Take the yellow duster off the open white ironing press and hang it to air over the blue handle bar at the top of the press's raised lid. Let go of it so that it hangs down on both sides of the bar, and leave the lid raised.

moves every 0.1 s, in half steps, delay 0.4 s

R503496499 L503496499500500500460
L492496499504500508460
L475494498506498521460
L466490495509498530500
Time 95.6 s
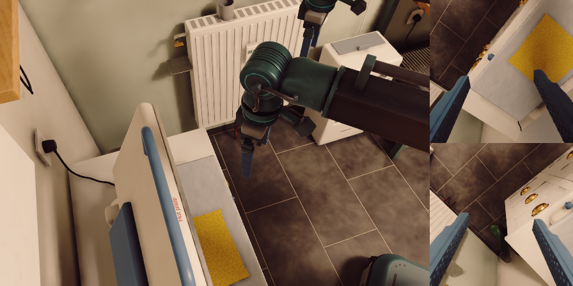C556 R556656424501600500456501410080e578593412 L516656346500600500456500410080e540593336

L461486496510498533472
L461480496510498533500
L461476498510498533500
L461472498510498533500
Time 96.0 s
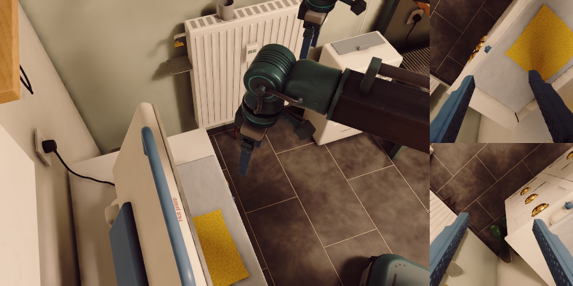C556 R556656424501600500456500410080e578593412 L513656346491600502457498410060e542593335

L461468498511498531500
L465468497510498528500
L474472496507498523500
L486480498506500515500
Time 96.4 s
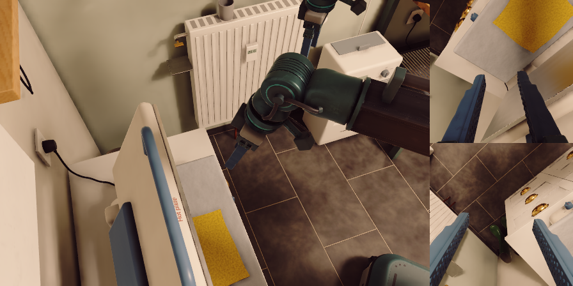C556 R556656424501600500456500410080e578593412 L504653346468594509458494409039e548593330

hold
hold
hold
hold
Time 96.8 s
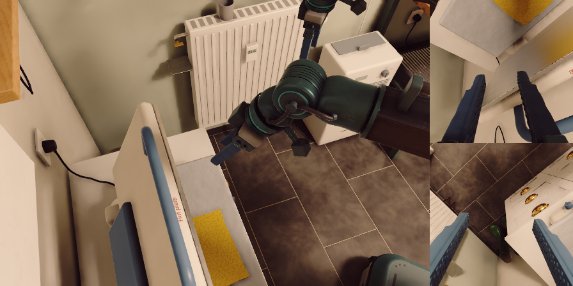C556 R556656424501600500456500410080e578593412 L498648345451586513461492408039e552593327

hold
R503500499 L503500499
R503508499e497512501 L501508498e499512502
R503518499e497522501 L501518498e499522502
R500526500e497530501 L503526499e499530502
R500534500e497536501 L503532499e499536502
R503540499e497542501 L503540499e497542503
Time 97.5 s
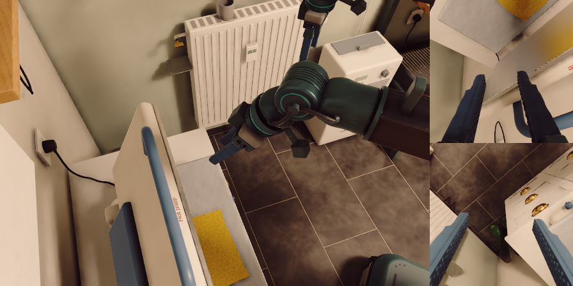C556 R556657424501600500456500410080e578594412 L497648345450585514460492408039e552594326

R503548499e500546500 L503548499e494546504
R503554499e500546500 L503554499e490546505
R503556499e499546502 L502554501e490546505
R503556499e500546500 L500554500e492546504
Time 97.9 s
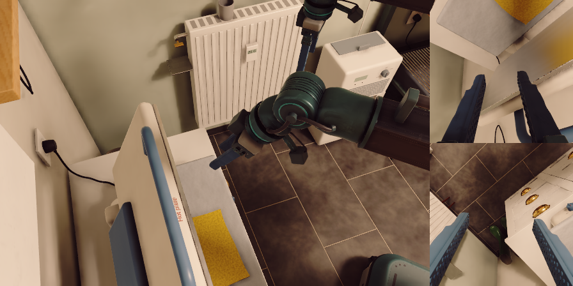C556 R556663424501600500456500410080e578602412 L497654345450585514461492408039e552602326

R503554499e497546501 L503550499e497546503
R503556499e497546501 L503552499e497546501
R503556499e497546501 L503552499e499546502
R500556500e497546501 L503550499e497546503
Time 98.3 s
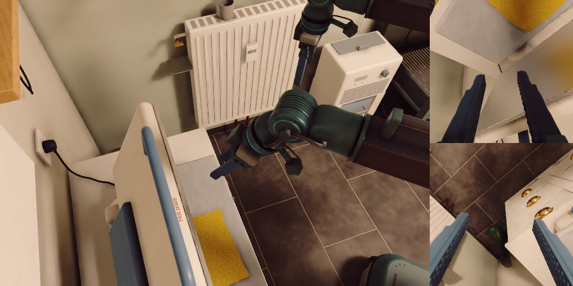C556 R556672424501600500456500410080e578609412 L497664345452586514460493408039e551609326

R500556500e497546501 L503550499e499546502
R503556499e497546501 L503550499e497546501
R503556499e500546500 L501552498e497546503
R503556499e500546500 L503552499e497546503
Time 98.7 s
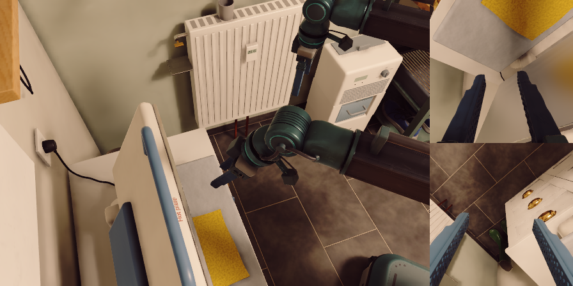C556 R556682424501600500456500410080e578619412 L497674345452587514460493408039e551619326

R503556499e497546501 L503552499e497546503
R503558499e500546500 L503552499e497546503
R502558501e497546501 L501552498e497546503
R500556500e497546501 L501550498e497546503
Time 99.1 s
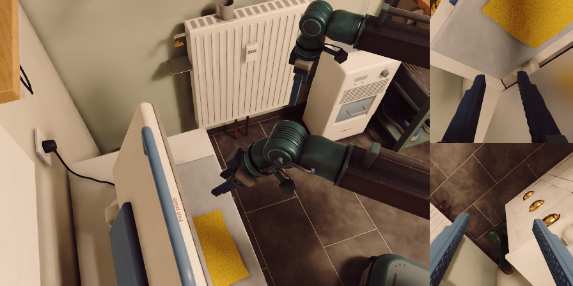C556 R556694424501600500456500410080e578632412 L497685345452587514460493408039e551632326

R501556498e497546501 L502550501e499546504
R503554499e500546500 L502548501e499546502
R503556499e500546500 L503550499e497546503
R502556501e499546502 L503550499e497546501
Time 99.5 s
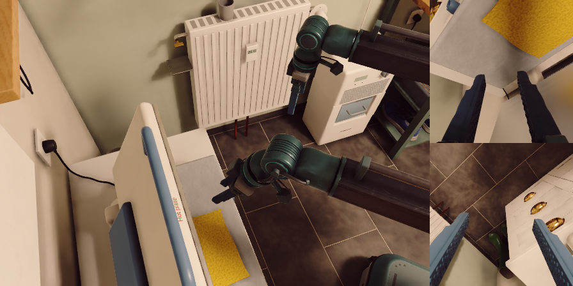C556 R556702424501600500456500410080e578639412 L497694345452587514460493408039e551639326

R501556498e498546499 L503550499e497546503
R503556499e500546500 L503552499e497546503
R503556499e500546500 L501550498e497546503
R502554501e499546502 L500550500e497546503
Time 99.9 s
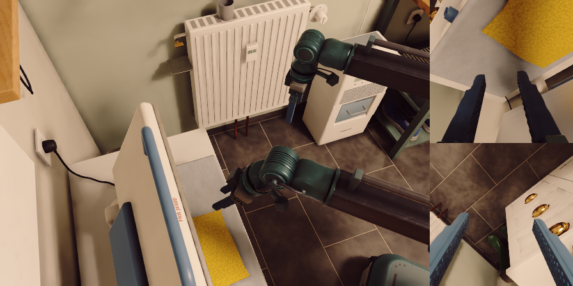C556 R556714424501600500456500410080e578652412 L497705345452586514460493408039e551652326

R500554500e497546501 L502548501e499546502
R501550498e498546499 L503544499e502546501
R503542499e500546500 L503538499e506546500
R503530499e500534500 L501528498e504534501
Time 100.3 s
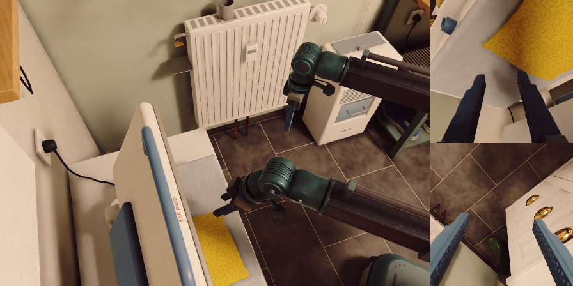C556 R556722424501600500456500410080e578659412 L497714345452586514460493408039e551659326

R502516501e499520502 L502516501e499520502
R503504499e498508499 L503504499e499508502
L503498499
R501496498
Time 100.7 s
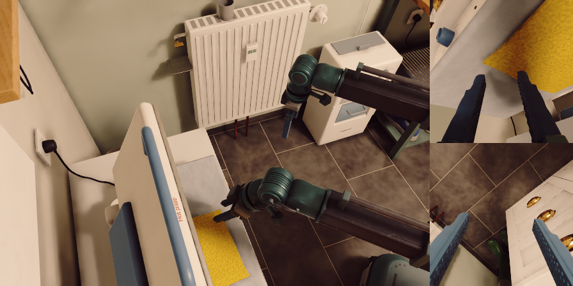C556 R556733424501600500456500410080e578671412 L497724345450586514461492408039e552671326

R500496500
hold
hold
L500508513494498492500
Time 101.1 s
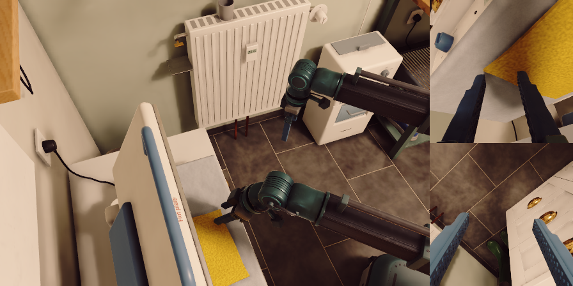C556 R556735424501600500456501410080e578672412 L497726345450585514460492408039e552672326

L499518523491496482500
L497522522490498478500
L499518510490498478500
L501512504492498480500
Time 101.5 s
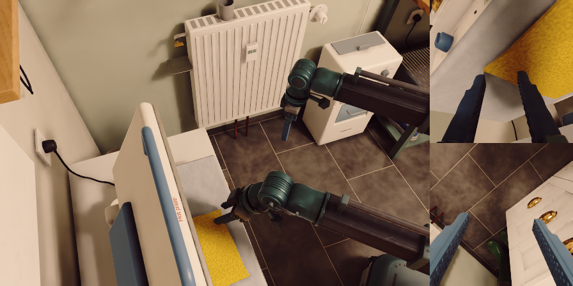C556 R556735424501600500456501410080e578672412 L497727346452587513461492408039e551672327

L499508502492498485500
L500504500496500488500
L500502500496500492500
L503500499
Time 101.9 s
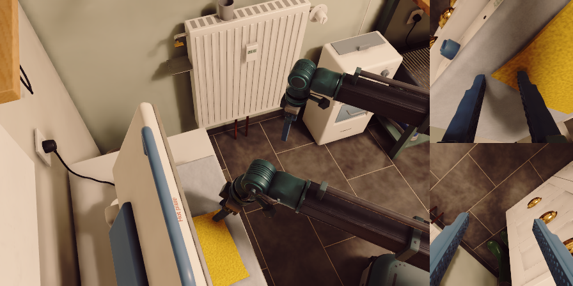C556 R556735424501600500456500410080e578672412 L496731349464593507461492408039e543672333

hold
hold
L503500499498500499461
hold
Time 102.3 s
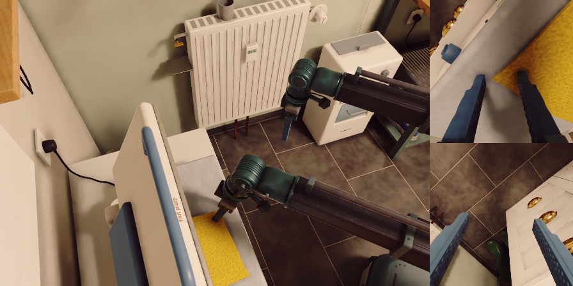C556 R556735424501600500456500410080e578672412 L496732349471596504461492408039e538672336

hold
hold
hold
hold
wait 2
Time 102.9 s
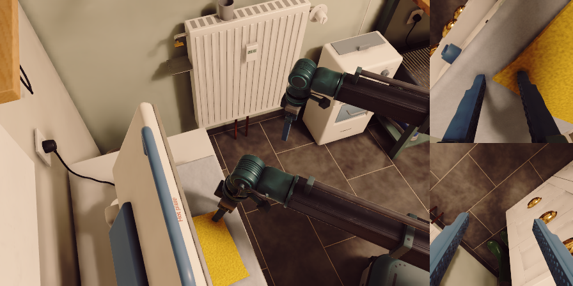C556 R556735424501600500456500410080e578672412 L496732349472596504461493408039e537672336

hold
hold
R500498500 L501498503
R500492500e500494500 L501492503e498494499
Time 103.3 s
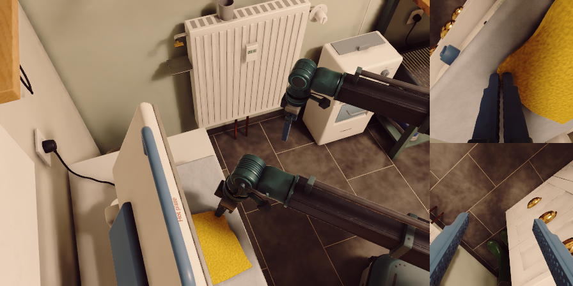C556 R556735423501600500456500410080e578672412 L496732348471596503461491408004e537672336

R501482498e500484500 L501484503e498484499
R501472498e501474498 L499472502e496474499
R503462499e500468500 L503462499e498468499
R503454499e500460500 L503454499e501460498
R503448499e500456500 L503448499e501456498
R503442499e500454500 L502442501e503454499
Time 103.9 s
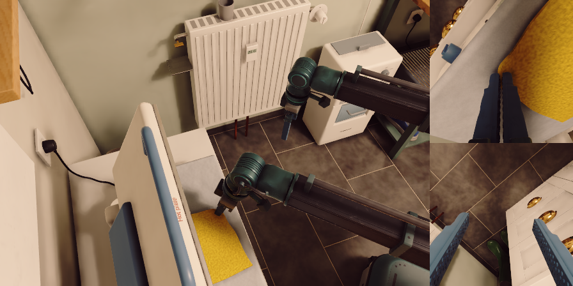C556 R556733424501600500456500410080e578671412 L496731349472596503461491408003e537671337

R503436499e497454501 L503436499e507454498
R502436501e497454501 L503436499e504454499
R500436500e497454501 L501436498e503454499
R500438500e497454501 L500440500e498454499
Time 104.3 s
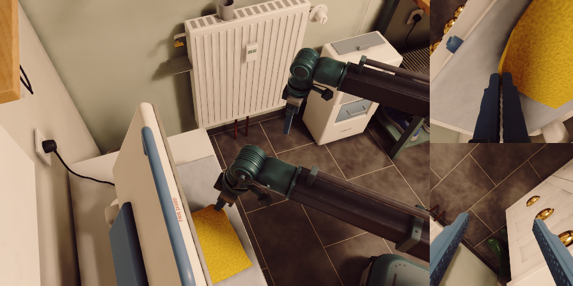C556 R556724424501600500456500410080e578663412 L496722349472596503461492408003e537663336

R501438498e498454499 L500440500e497454501
R503436499e500454500 L503438499e500454500
R503436499e500454500 L503438499e501454498
R503436499e500454500 L503438499e500454500
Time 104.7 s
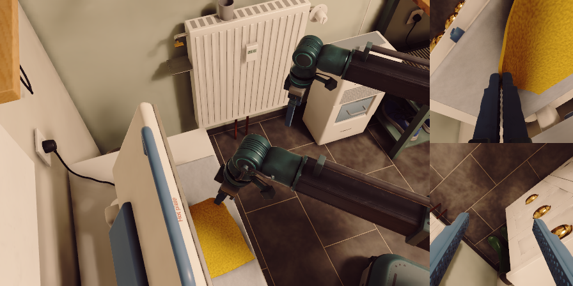C556 R556713424501600500456500410080e578650412 L496710349470595503461491408003e538650336

R503436499e500454500 L502438501e500454500
R503434499e497454501 L502438501e500454500
R502438501e497454501 L503440499e498454499
R500438500e497454501 L501440498e498454499
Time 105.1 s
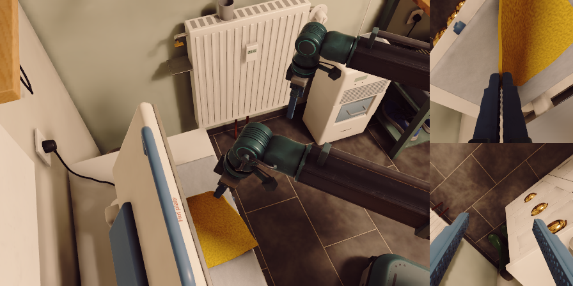C556 R556704424501600500456500410080e578643412 L496701349470595503461491408003e538643336

R501438498e497454501 L501440498e498454499
R503438499e498454499 L503440499e498454499
R503434499e500454500 L503436499e503454499
R503436499e499454502 L503438499e500454500
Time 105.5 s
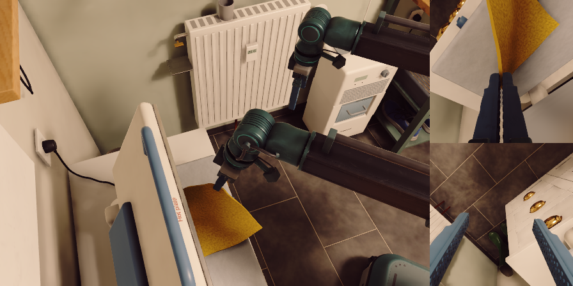C556 R556694424501600500456501410080e578633412 L496691349470595503461491408003e538633336

R503438499e497454501 L502440501e497454501
R503436499e497454501 L502438501e498454499
R502436501e497454501 L502438501e500454500
R501436498e497454501 L503438499e498454499
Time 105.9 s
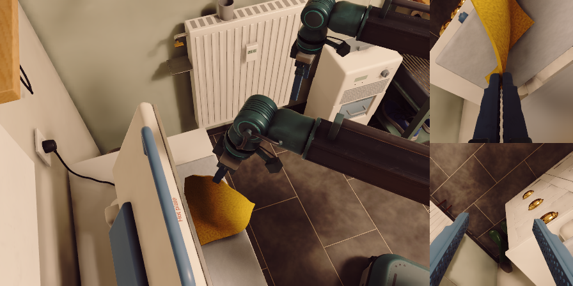C556 R556683424501600500456500410080e578620412 L496680349470595503461491408003e538620336

R501436498e497454501 L503438499e498454499
R503436499e498454499 L501438498e498454499
R502438501e499454502 L501440498e498454499
R502438501e499454502 L503440499e498454499
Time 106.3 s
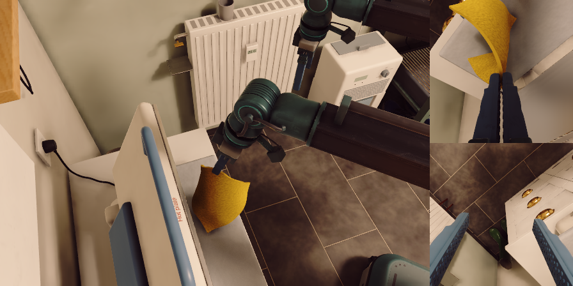C556 R556673424501600500456500410080e578610412 L496670349470595503461491408003e538610336

R503444499e497454501 L503446499e496454501
R503450499e500456500 L503452499e491456501
R503462499e498466499 L503462499e494466500
R503476499e498480499 L503476499e496480501
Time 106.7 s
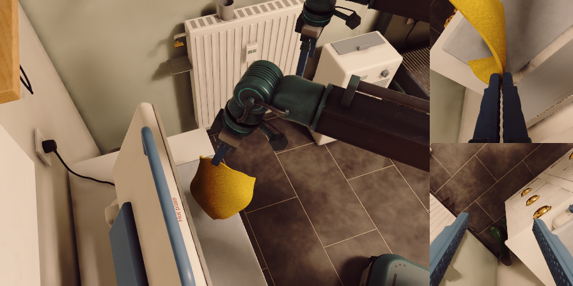C556 R556664424501600500456500410080e578603412 L496662349470595503461491408003e538603336

R503488499e498492499 L502488501e497492501
hold
L503496499
hold
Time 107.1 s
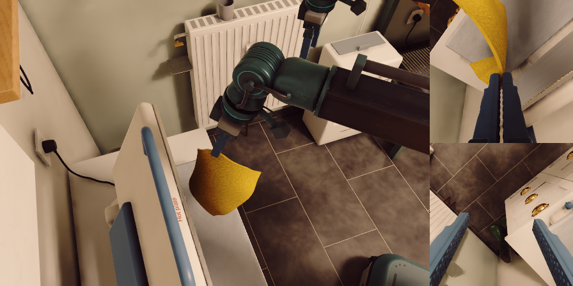C556 R556656424501600500456501410080e578593412 L496653349472596503461492408003e538593336

hold
hold
hold
hold
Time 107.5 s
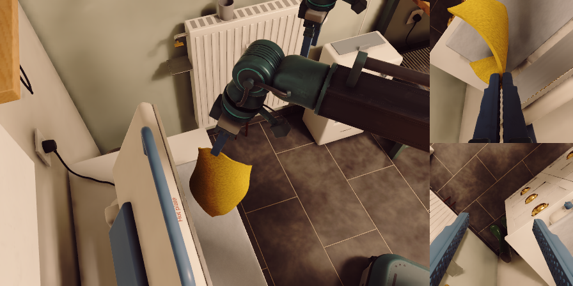C556 R556656424501600500456501410080e578593412 L496653349472596503461492408003e537593336

L509490490493508508500
L517484480484518518500
L519478475478522522500
L517476474478522522500
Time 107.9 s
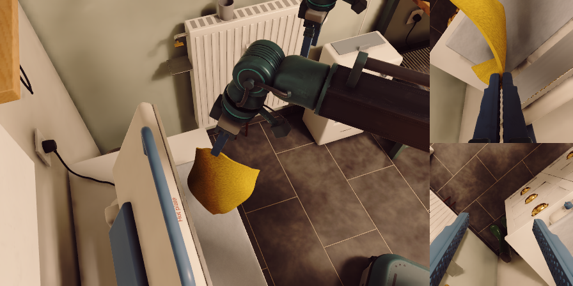C556 R556656424501600500456500410080e578593412 L496653349472596503461492408003e538593336

L513474475479522520500
L509472473478522522500
L507468473478522522500
L505466472478522522500
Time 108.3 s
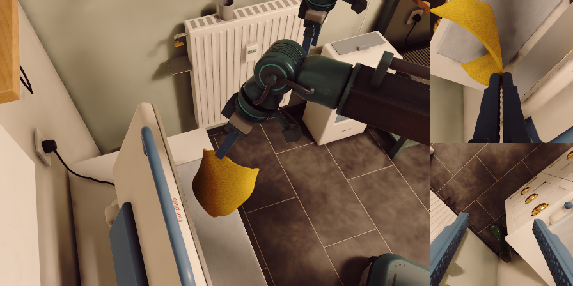C556 R556656424501600500456500410080e578593412 L499650345461592496453476415003e545593336

L501464473480522523500
L498462474480522521500
L495462475478522522500
L493460477478522522500
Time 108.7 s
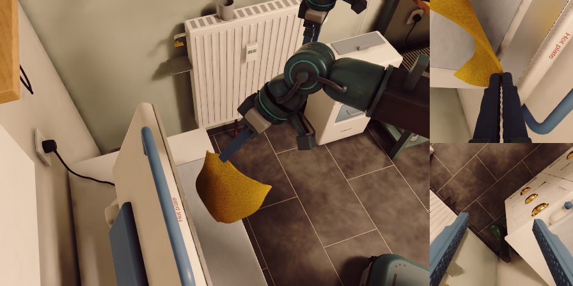C556 R556656424501600500456500410080e578593412 L500645340446584490445456429003e556593335

L490456478478522522500
L489456477480522523500
L489454477480522523500
L487452475478522522500
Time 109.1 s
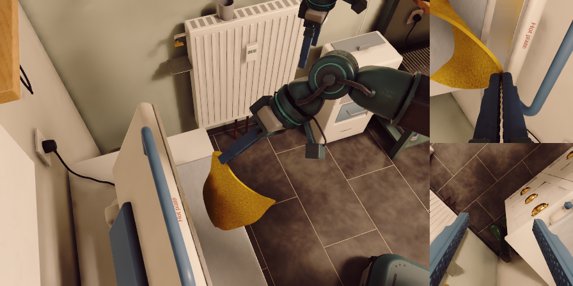C556 R556656424501600500456500410080e578593412 L500639335433573487443438446003e564593331

L484452472478522522500
L475454467480520521500
L456464456486516517500
L433478448491508510500
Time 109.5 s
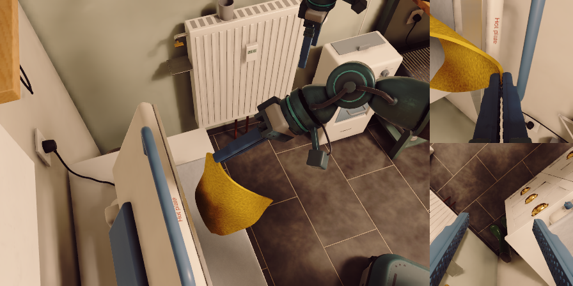C556 R556656424501600500456500410080e578593412 L497629330419558489447421469002e570593325

R501496498 L412488452497504503500
L405496463
L401498468
L403502468501500496500
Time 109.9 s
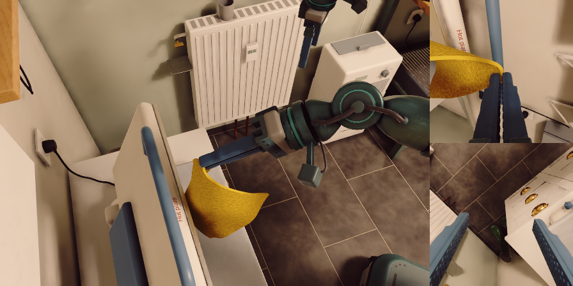C556 R556655424501600500456500410080e578593412 L490623323413548493453413483002e569593318

L411518471504500489500
L420536474507500479500
L443550481507500471500
L464554488509500467500
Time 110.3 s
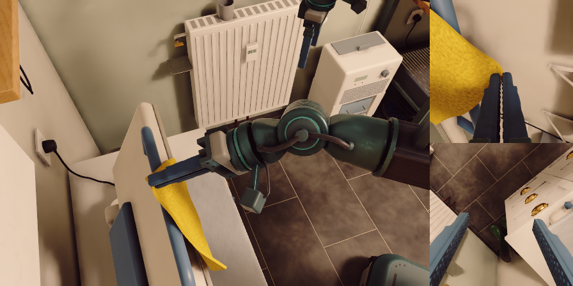C556 R556656424501600500456500410080e578593412 L469623314413548493453413484002e551593312

L485546495510500470500
L494534498508500475500
L501524498506502481500
L501514498504502487500
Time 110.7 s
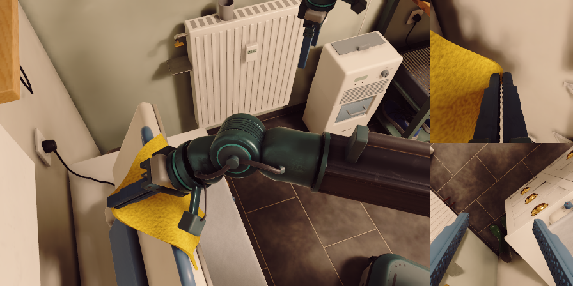C556 R556656423501600500456500410080e578593412 L454632309422562496440423480002e531593306

L503506499502500492500
hold
hold
hold
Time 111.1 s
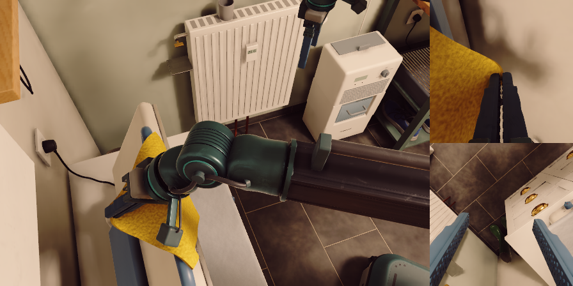C556 R556656423501600500456500410080e578593412 L452639309433574500428435476002e520593304

hold
hold
L504494501
hold
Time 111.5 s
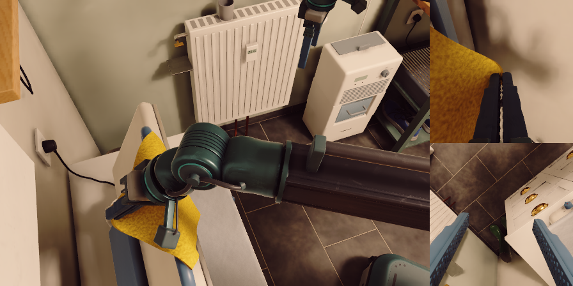C556 R556656423501600500456501410080e578593412 L452640309434575500427436475002e519593303

hold
hold
L503496499500500500522
hold
hold
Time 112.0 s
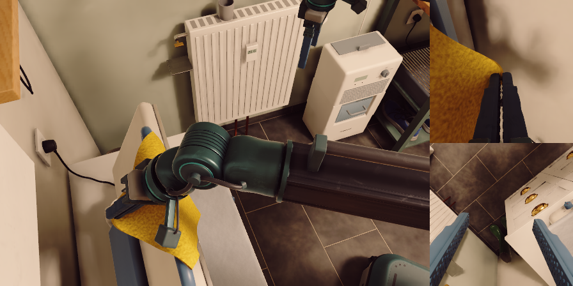C556 R556656423501600500456501410080e578593412 L453640309434575500427436475002e519593303

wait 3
L503494499
L504480499497500510500
L508462501493500523500
L518446504490500530500
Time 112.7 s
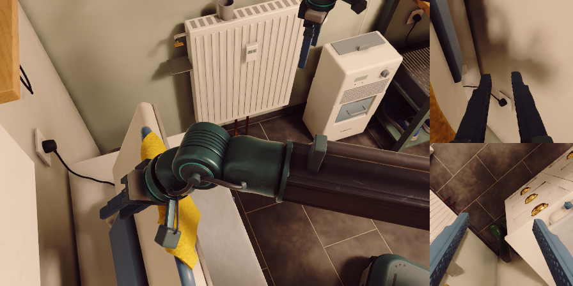C556 R556656423501600500456501410080e578593412 L453640309434575500427436475024e519593303

L523438506489500534500
L535436509489500534500
L550436514489500532500
L567442520491500529500
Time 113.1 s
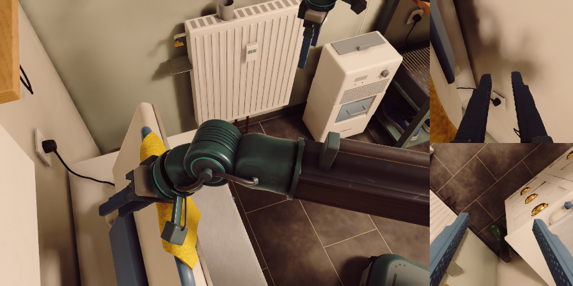C556 R556656423501600500456501410080e578593412 L453636309427568498434428478024e523593304

L580450524493500523500
L588462527497500516500
L594476527499500510540
L594488527499498504540
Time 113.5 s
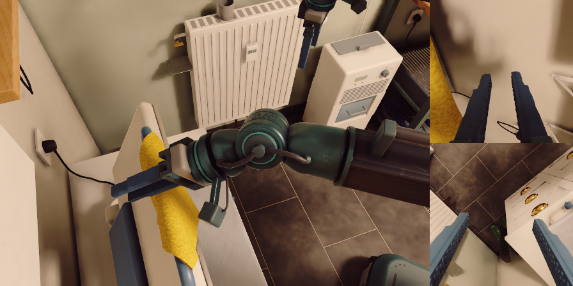C556 R556656423501600500456501410080e578593412 L461624312413550493452414485024e538593308

L594494529500498500540
L596496529500500500540
L594496527500500500539
L583496523
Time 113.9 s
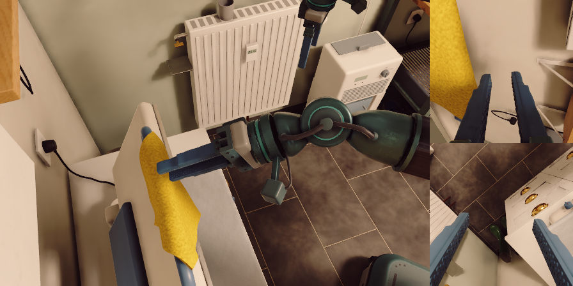C556 R556656423501600500456501410080e578593412 L482618319409540492461409487027e563593315

L563498519
L537498510
L516498503
hold
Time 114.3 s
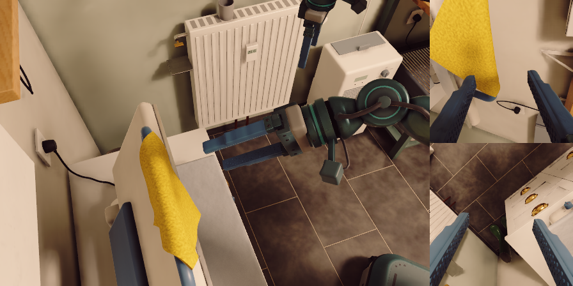C556 R556656424501600500456501410080e578593412 L499618324409540491461409487064e577593318

hold
hold
hold
hold
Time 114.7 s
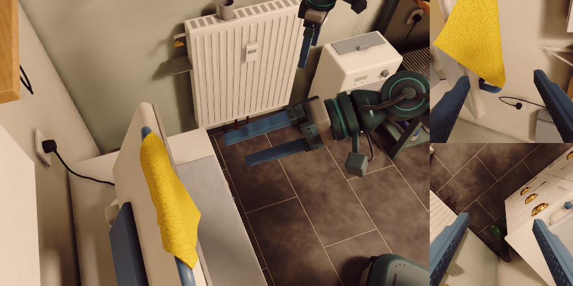C556 R556656424501600500456500410080e578593412 L505618326409540491461409487080e585593320

hold
hold
hold
hold
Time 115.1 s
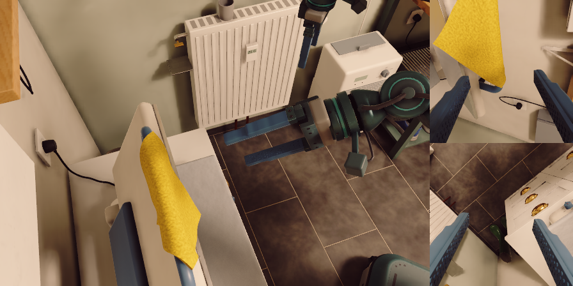C556 R556656424501600500456500410080e578593412 L505618326409540491461409487080e585593320

hold
hold
hold
hold
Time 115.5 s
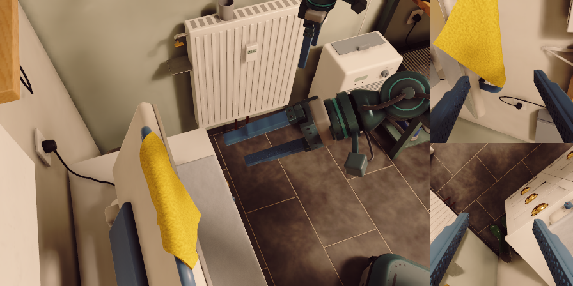C556 R556656424501600500456500410080e578593412 L505618326409540491461409487080e585593320

done
